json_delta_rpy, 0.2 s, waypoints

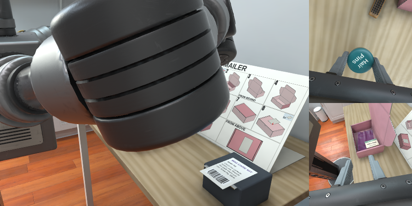R 407 -246 252, 0 79 -62, 100 0 0, 40. L 600 331 118, 2 -17 -99, -100 -5 -1, 57. Base. Camera 112 -765 425, 42 84 -34, 89 -45 0

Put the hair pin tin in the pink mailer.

{"right": {"position": {"x": -0.5, "y": 0.0, "z": 0.2}, "rotation": {"roll": -0.1, "pitch": 0.0, "yaw": 0.0}}, "left": {"position": {"x": -46.6, "y": 26.6, "z": 5.9}, "rotation": {"roll": 1.1, "pitch": 0.1, "yaw": -6.5}, "grip": 0.49}}
